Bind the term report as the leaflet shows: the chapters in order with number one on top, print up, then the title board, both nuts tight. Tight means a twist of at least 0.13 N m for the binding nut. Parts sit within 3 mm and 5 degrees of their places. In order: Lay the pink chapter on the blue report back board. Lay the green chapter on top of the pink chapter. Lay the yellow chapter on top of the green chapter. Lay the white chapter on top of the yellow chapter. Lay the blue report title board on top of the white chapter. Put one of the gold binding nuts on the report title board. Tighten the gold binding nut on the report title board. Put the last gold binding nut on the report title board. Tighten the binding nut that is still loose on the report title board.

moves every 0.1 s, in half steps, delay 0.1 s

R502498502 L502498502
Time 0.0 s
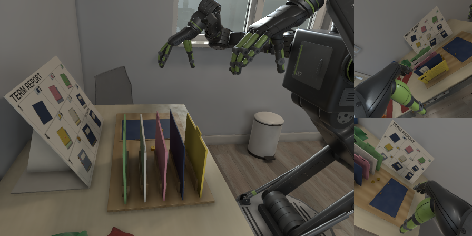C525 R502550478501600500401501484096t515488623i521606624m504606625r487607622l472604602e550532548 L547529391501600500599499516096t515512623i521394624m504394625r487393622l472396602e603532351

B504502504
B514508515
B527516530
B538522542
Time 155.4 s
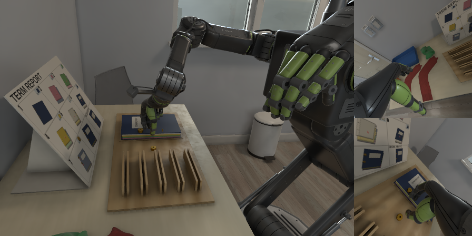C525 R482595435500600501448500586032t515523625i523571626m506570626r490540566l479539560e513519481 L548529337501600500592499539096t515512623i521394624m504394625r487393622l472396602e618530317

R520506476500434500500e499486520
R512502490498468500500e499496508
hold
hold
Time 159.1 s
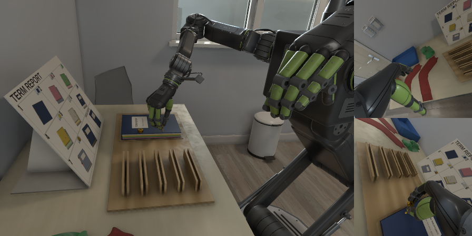C525 R491596447500600500439500421012t515533624i524559626m506560625r491541557l479541552e521519534 L548529337501600500592499539096t515512623i521394624m504394625r487393622l472396602e619529317

R506504523500488500500
R504502512
Rr500502499
hold
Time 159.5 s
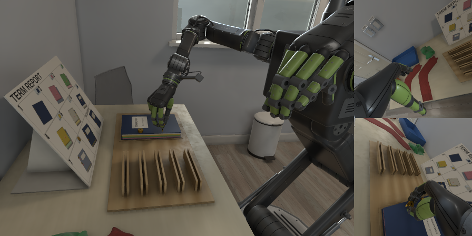C525 R492597451500600500446500416012t515533624i524559626m506560625r490542556l478542551e525521540 L548528337501600500592499539096t515512623i521394624m504394625r487393622l472396602e619529317

hold
R504504499
R506512499
R504512499
R502508500
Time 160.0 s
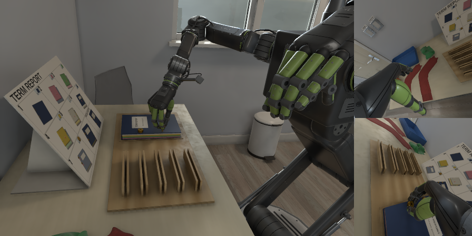C525 R492599451500600500446500416012t515533624i524559626m506560625r490543556l478542551e524521539 L548528337501600500592499539096t515512623i521394624m504394625r487393622l472396602e619529317

R500506500
R500506502
R502504502
R502504500500504500500
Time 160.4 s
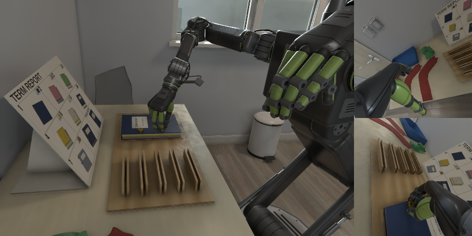C525 R492601451500600500446500416012t515533624i524559626m506560625r490543556l478542551e524522539 L548528337501600500592499539096t515512623i521394624m504394625r487393622l472396602e619529317

R502502502500530500500
R502502502500558500500
R500502502500582500500
R500500502500594500500
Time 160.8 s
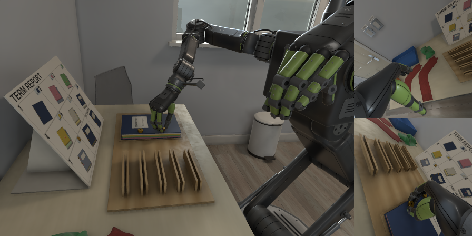C525 R492601451500600500424500435012t515533624i524559626m506560625r490543556l478542551e523525538 L548528337501600500592499539096t515512623i521394624m504394625r487393622l472396602e619529317

R500500502500604500500
R498502502500612500500
R498500502500618500500
R501500504500620500500
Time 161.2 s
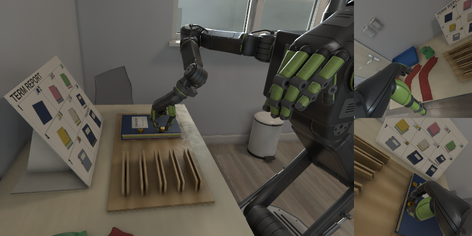C525 R492601451500600499400500508012t514532624i524558625m506560625r490543556l478542551e516529525 L548528337501600500592499539096t515512623i521394624m504394625r487393622l472396602e619529317

R501502504502620500500e476514396
R501502504502620498500
R501502504502620498500
R501500506502618500500e499430409 Le500502498
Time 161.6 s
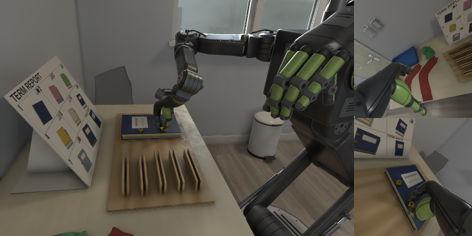C525 R492601451500600499443501582012t514532624i524558625m506560625r490543556l478542551e511533505 L548529337501600500592499539096t515512623i521394624m504394625r487393622l472396602e619529317

R501500506500620500500e502410415
R499496506500624502500
R501496504500610498500
R501498506498590498500m500495497
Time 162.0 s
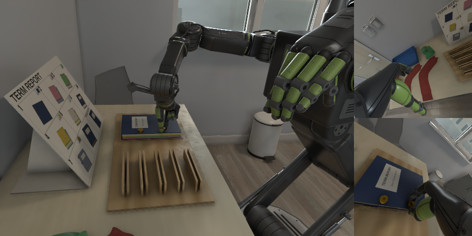C525 R492601451499600501527500596012t514532624i524558625m506560625r490543556l478542551e511525490 L548529337501600500592499539096t515512623i521394624m504394625r487393622l472396602e619529317

R501498506498560500500t501506499i499497499m500497499
R501496504500524500500t500499500i500501500m500501500
Rt500498500i500503500m500502500
R501498504500500500500t501496500i500505500m500504500
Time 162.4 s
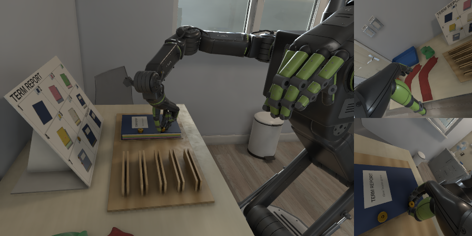C525 R492601451500600500559500581015t513531624i524559626m506561626r490543556l478542551e511528490 L548528337501600500592499539096t515512623i521394624m504394625r487393622l472396602e619529317

Rt501493500i500509500m500508500r500498502l500499501
Rt502494500m500506500r500499504l500499503
Rt501498500r500497505l501497504
Rm501501500r500499506l501499505
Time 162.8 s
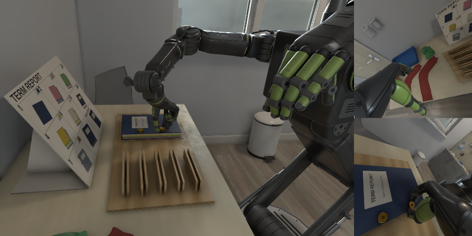C525 R492601452500600500559500581029t514524624i524568626m506568625r490542558l478540553e511528491 L548529337501600500592499539096t515512623i521394624m504394625r487393622l472396602e619529317

hold
R502498502r500500504l500500503
hold
Rr500500502l500500502
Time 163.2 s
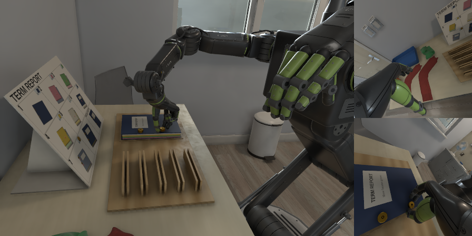C525 R492601451500600500559500581029t515525624i524569626m507569625r490540564l479539558e511528491 L548529337501600500592499539096t515512623i521394624m504394625r487393622l472396602e619529317

hold
R502498500500480500500r500500501
R504496499500450500500
R504496499500420500500
R502496502500398500500e503464504
